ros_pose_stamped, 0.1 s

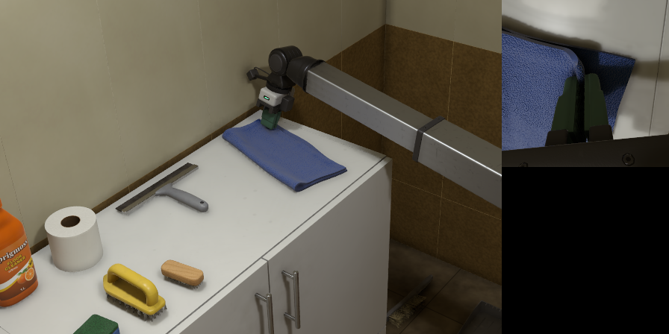R 727 -900 27, 28 2 -96, -64 -75 -20, 4. Camera 861 1042 1165, -3 -84 -55, -99 8 -6
pose: {position: {x: 0.7273, y: -0.9003, z: 0.0275}, orientation: {x: -0.925, y: 0.352, z: -0.130, w: 0.059}}
gripper: {position: 0.0044}

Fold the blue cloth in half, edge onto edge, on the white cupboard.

pose: {position: {x: 0.7281, y: -0.9021, z: 0.0276}, orientation: {x: -0.925, y: 0.352, z: -0.131, w: 0.059}}
gripper: {position: 0.0000}
